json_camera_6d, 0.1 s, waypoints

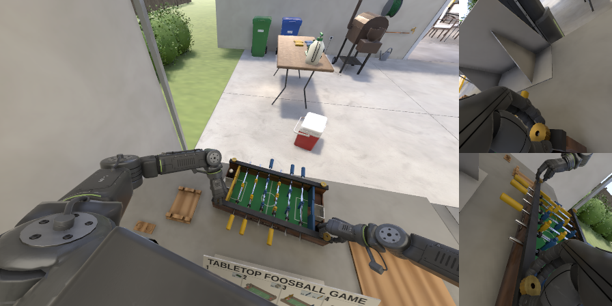R 368 316 581, 0 66 75, -78 -47 42, 18, tips 13 22 104, 21 53 105, 5 52 106, -8 35 47, -18 35 43. L -56 205 681, 0 67 75, -31 -71 63, 18, tips 13 -23 104, 20 -54 105, 5 -54 105, -8 -36 47, -18 -35 43. Base. Camera 746, 0 -66 -75
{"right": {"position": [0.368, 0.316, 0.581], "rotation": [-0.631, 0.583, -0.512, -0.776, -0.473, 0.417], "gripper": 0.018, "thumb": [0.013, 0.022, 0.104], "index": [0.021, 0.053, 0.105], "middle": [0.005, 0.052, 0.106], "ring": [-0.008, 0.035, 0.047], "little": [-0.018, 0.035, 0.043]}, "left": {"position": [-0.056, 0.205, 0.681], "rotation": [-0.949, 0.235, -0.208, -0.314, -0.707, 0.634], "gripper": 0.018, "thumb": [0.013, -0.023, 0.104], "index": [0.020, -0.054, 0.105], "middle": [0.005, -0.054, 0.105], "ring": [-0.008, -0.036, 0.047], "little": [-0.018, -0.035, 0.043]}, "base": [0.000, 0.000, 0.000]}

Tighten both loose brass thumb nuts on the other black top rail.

{"right": {"position": [0.369, 0.318, 0.580], "rotation": [-0.600, 0.600, -0.529, -0.800, -0.450, 0.396], "gripper": 0.004, "thumb": [0.014, 0.025, 0.103], "index": [0.020, 0.051, 0.104], "middle": [0.005, 0.049, 0.105], "ring": [-0.008, 0.035, 0.048], "little": [-0.018, 0.034, 0.044]}, "left": {"position": [-0.055, 0.206, 0.680], "rotation": [-0.936, 0.263, -0.233, -0.351, -0.697, 0.625], "gripper": 0.004, "thumb": [0.013, -0.027, 0.103], "index": [0.019, -0.051, 0.105], "middle": [0.005, -0.052, 0.105], "ring": [-0.008, -0.036, 0.047], "little": [-0.018, -0.035, 0.043]}, "base": [0.000, 0.001, 0.000]}
